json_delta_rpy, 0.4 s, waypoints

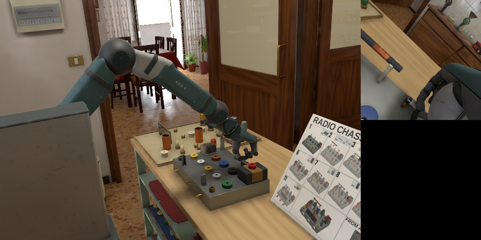R 68 -636 894, 0 0 -100, -1 -100 0, 0, tips 18 40 106, 19 50 107, 7 44 71. Base. Camera -839 -51 1422, 88 -34 -32, -39 -92 -8

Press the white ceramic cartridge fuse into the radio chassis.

{"arm": {"position": {"x": -0.3, "y": 0.1, "z": -5.2}, "rotation": {"roll": 0.0, "pitch": 0.0, "yaw": -0.4}, "grip": 0.01, "thumb": {"thumb_x": 1.0, "thumb_y": 7.9, "thumb_z": -4.9}, "index": {"index_x": 1.7, "index_y": -6.5, "index_z": -3.9}, "middle": {"middle_x": 0.1, "middle_y": 0.1, "middle_z": -4.8}}, "base": {"forward": -0.3, "left": 0.0, "turn_left": 0.0}}
